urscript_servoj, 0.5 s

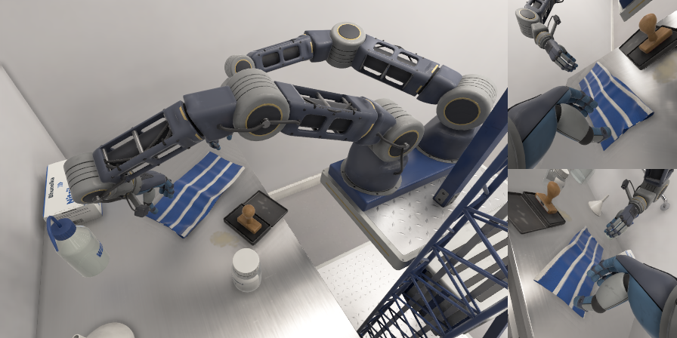R joints -27 76 77 65 -51 53 -36, 482 465 94, 0 1 -100, -45 89 1, 40, tips 12 13 105, 18 65 106, 4 66 105, -11 65 102. L joints 85 60 3 52 24 95 -137, 331 682 93, 1 -1 -100, -63 78 -1, 39, tips 12 -13 104, 18 -65 105, 4 -65 105, -11 -66 102. Torso joints 580. Camera -163 643 646, 64 -28 -71, -42 -91 -2
servoj([-0.4646, 1.3283, 1.3518, 1.1266, -0.8943, 0.9209, -0.6230]) # right
rq_move(129) # right
set_thumb([0.012, 0.013, 0.105]) # right
set_index([0.018, 0.065, 0.106]) # right
set_middle([0.004, 0.066, 0.105]) # right
set_ring([-0.011, 0.065, 0.102]) # right
servoj([1.4791, 1.0519, 0.0486, 0.9024, 0.4184, 1.6618, -2.3993]) # left
rq_move(131) # left
set_thumb([0.012, -0.013, 0.104]) # left
set_index([0.018, -0.065, 0.105]) # left
set_middle([0.004, -0.065, 0.105]) # left
set_ring([-0.011, -0.066, 0.102]) # left
set_torso([0.580])

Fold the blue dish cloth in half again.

servoj([-0.4674, 1.3255, 1.3520, 1.1242, -0.8937, 0.9237, -0.6254]) # right
set_index([0.017, 0.065, 0.105]) # right
servoj([1.4779, 1.0540, 0.0491, 0.8993, 0.4167, 1.6655, -2.3997]) # left
set_thumb([0.013, -0.013, 0.104]) # left
set_index([0.017, -0.065, 0.105]) # left
set_middle([0.004, -0.066, 0.105]) # left
